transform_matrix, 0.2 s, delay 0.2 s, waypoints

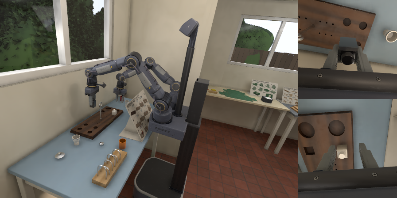R 517 22 147, 0 0 -100, -99 -10 0, 46. L 545 348 238, 0 0 -100, -20 98 0, 31. Base. Camera -175 1153 721, 31 -87 -37, -92 -38 11
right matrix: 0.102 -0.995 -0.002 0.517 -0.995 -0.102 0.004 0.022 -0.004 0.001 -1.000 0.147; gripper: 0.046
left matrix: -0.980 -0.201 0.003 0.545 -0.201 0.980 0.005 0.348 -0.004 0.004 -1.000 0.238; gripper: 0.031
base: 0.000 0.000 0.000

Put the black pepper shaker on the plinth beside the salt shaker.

right matrix: 0.065 -0.998 0.001 0.491 -0.998 -0.065 0.004 -0.045 -0.004 -0.002 -1.000 0.147
left matrix: -0.981 -0.196 0.003 0.579 -0.196 0.981 0.003 0.259 -0.004 0.002 -1.000 0.256; gripper: 0.000
base: 0.001 0.000 0.000
